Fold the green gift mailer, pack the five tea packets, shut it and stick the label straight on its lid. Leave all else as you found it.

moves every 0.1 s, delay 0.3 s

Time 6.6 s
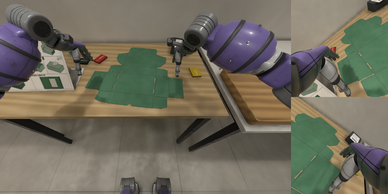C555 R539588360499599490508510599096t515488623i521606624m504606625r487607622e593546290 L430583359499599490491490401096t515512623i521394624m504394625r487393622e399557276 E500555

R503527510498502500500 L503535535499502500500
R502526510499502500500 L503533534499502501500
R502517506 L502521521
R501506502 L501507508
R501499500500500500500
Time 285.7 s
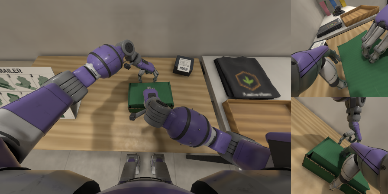C562 R504625311500599511492489599096t515493624i521603625m504605624r487600622e576595256 L504627350501599483401499485066t514494624i523413625m506412625r490459565e439570298 E500562

R499508496m500493501
Ri499497501m500493501
R500502499m500493501
Ri500499500m500493501
Rm500492501
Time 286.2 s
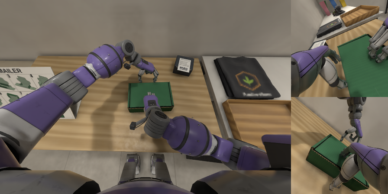C562 R504630307500599515492485599094t515493624i521600625m504604625r487600622e577596251 L504627350501599483401499485066t514494624i523413625m506412625r490459565e439570298 E500562

hold
Ri501500500m500492501
Ri501501500m500492501
Rm500492501
Rm500492500
Rm500492500
Rm500492500
Rm500493501
hold
hold
Rm500494501
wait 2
R500499499m500495501
R501495499
R501491500
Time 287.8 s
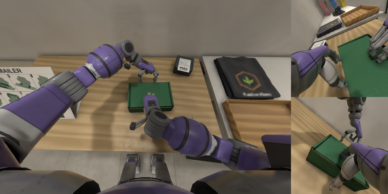C562 R504629307500599515492485599092t515493624i521600625m504599625r487600622e577596251 L504627350501599483401499485066t514494624i523413625m506412625r490459565e439570298 E500562

R501488501m500502500
R500488501m500505499
R500489501
hold
R500498500m500502500
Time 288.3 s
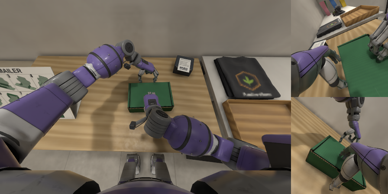C562 R504625307500599514492486599091t515493624i521600625m504597626r487600622e577596252 L504627350501599483401499485066t514494624i523413625m506412625r490459565e439570297 E500562

R500500500m500501500
hold
R502498501501499500500 L498498499
R515487507506498501500e520490502 L493483497
R530475515512497502500t500503500i500498500m500498500r500498500e539481501 L485466494502499500500
R541472519514496503500t500506501i500497500e550473497 L471466487504498500500t501501500i500499500r500500501
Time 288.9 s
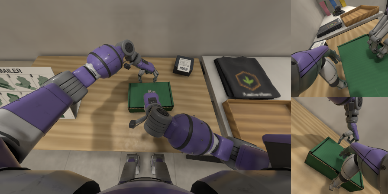C562 R505623307500599514492486599092t515493624i521600625m504600625r487600622e577595252 L504627350501599483401498485066t514494624i523413625m506412625r490459565e438570297 E500562

R544476519513496502500t500502500i500498500m500498500e553467492 L458479479504498501500
R547485517511497502500t500504500i500496500m500495500r500495500e552461488 L452487476504498501500
R549492516510498502500t500506500i500493500m500492500r500493500e550456485 L453487477505499500500
R553496515509498501500t500511500i500489500m500488500r500488500 L452489475505499500500
R553495516509498501500t500510500i500489500m500488500r500488500 L453487476505498500500e453485466
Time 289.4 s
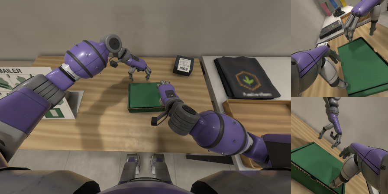C562 R521612316496594533487466593086t515497625i521597626m504598625r487599622e595585252 L490615344500599489402498483067t515494624i523412625m506412625r490459566e422568293 E500562

R549499518509498501500t500510500i500489500m500488500r500488500 L452488476504498500500
R543502520510499502500t500509500i500490500m500494500r500495500 L455490478504498500500
R533506523514501502500t500508500i500495500m500495500r500495500 L471494486
R524509525517502502500t500503500i500495500m500495500r500495500
R517512526518503503500t500502500i500496500e487524493
